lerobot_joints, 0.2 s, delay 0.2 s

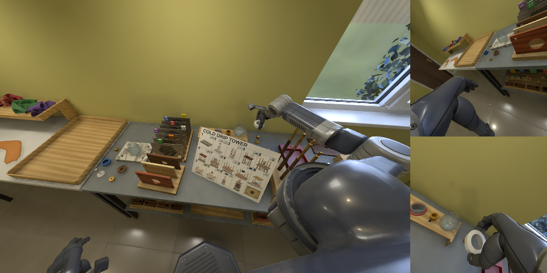R joints 84 82 -93 81 55 -53 45, 503 -569 284, 7 -5 -100, 79 -60 8, 50, tips 16 12 124, 24 76 126, 7 77 126, -10 42 56, -22 42 51. L joints 69 -40 -16 133 21 -62 -48, 297 296 175, 12 3 -99, -95 -28 -13, 96, tips 15 12 123, 21 -106 124, 4 -106 125, -13 -107 122, -28 -104 102. Torso joints 680. Base. Head -26 46. Camera 104 -37 783, 63 -30 -72, -44 -90 0
{"right_j1.pos": 84.3, "right_j2.pos": 82.2, "right_j3.pos": -92.9, "right_j4.pos": 81.4, "right_j5.pos": 54.5, "right_j6.pos": -53.3, "right_j7.pos": 45.1, "right_grip.pos": 52, "right_thumb_x.pos": 15.6, "right_thumb_y.pos": 11.6, "right_thumb_z.pos": 124.3, "right_index_x.pos": 24.0, "right_index_y.pos": 76.3, "right_index_z.pos": 125.5, "right_middle_x.pos": 6.5, "right_middle_y.pos": 76.8, "right_middle_z.pos": 125.7, "right_ring_x.pos": -10.3, "right_ring_y.pos": 42.0, "right_ring_z.pos": 56.1, "right_little_x.pos": -21.8, "right_little_y.pos": 41.7, "right_little_z.pos": 51.3, "left_j1.pos": 69.5, "left_j2.pos": -39.6, "left_j3.pos": -16.3, "left_j4.pos": 133.3, "left_j5.pos": 21.1, "left_j6.pos": -62.3, "left_j7.pos": -47.7, "left_grip.pos": 100, "left_thumb_x.pos": 15.0, "left_thumb_y.pos": 12.0, "left_thumb_z.pos": 123.1, "left_index_x.pos": 21.1, "left_index_y.pos": -105.7, "left_index_z.pos": 124.2, "left_middle_x.pos": 4.0, "left_middle_y.pos": -106.2, "left_middle_z.pos": 125.3, "left_ring_x.pos": -12.5, "left_ring_y.pos": -106.9, "left_ring_z.pos": 121.6, "left_little_x.pos": -28.2, "left_little_y.pos": -104.4, "left_little_z.pos": 102.2, "t1.pos": 679.8, "forward.pos": 0.0, "left.pos": 0.0, "turn_left.pos": 0.0, "pan.pos": -25.8, "tilt.pos": 45.7}

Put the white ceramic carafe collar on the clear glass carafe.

{"right_j1.pos": 84.4, "right_j2.pos": 82.2, "right_j3.pos": -92.9, "right_j4.pos": 81.3, "right_j5.pos": 54.6, "right_j6.pos": -53.2, "right_j7.pos": 45.0, "right_grip.pos": 37, "right_thumb_x.pos": 16.5, "right_thumb_y.pos": 33.3, "right_thumb_z.pos": 121.3, "right_index_x.pos": 22.8, "right_index_y.pos": 66.2, "right_index_z.pos": 124.1, "right_middle_x.pos": 6.3, "right_middle_y.pos": 65.5, "right_middle_z.pos": 123.0, "right_ring_x.pos": -10.0, "right_ring_y.pos": 41.8, "right_ring_z.pos": 56.3, "right_little_x.pos": -21.3, "right_little_y.pos": 41.5, "right_little_z.pos": 51.4, "left_j1.pos": 69.4, "left_j2.pos": -39.8, "left_j3.pos": -16.3, "left_j4.pos": 133.4, "left_j5.pos": 21.2, "left_j6.pos": -62.1, "left_j7.pos": -47.8, "left_grip.pos": 100, "left_thumb_x.pos": 15.0, "left_thumb_y.pos": 12.0, "left_thumb_z.pos": 123.1, "left_index_x.pos": 21.1, "left_index_y.pos": -105.7, "left_index_z.pos": 124.2, "left_middle_x.pos": 4.0, "left_middle_y.pos": -106.2, "left_middle_z.pos": 125.3, "left_ring_x.pos": -12.6, "left_ring_y.pos": -106.9, "left_ring_z.pos": 121.5, "left_little_x.pos": -28.2, "left_little_y.pos": -104.4, "left_little_z.pos": 102.2, "t1.pos": 679.8, "forward.pos": 75.2, "left.pos": 98.4, "turn_left.pos": -5.5, "pan.pos": -25.7, "tilt.pos": 45.7}
